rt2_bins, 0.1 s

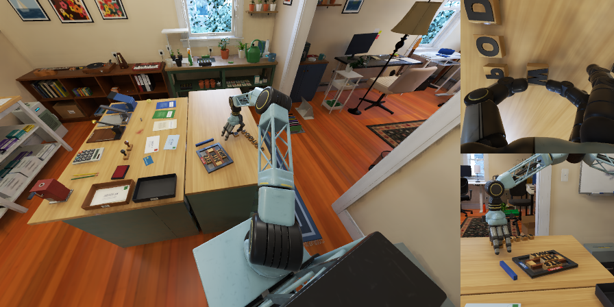R 867 -313 33, 0 0 -100, -5 100 0, 32, tips 0 -29 158, 30 100 173, 0 26 160, -30 100 174. Camera 11 167 845, 60 -31 -74, -45 -89 0

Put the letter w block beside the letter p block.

0 128 128 126 128 128 128 227 128 128 128 128 128 128 128 128 128 128 128 128
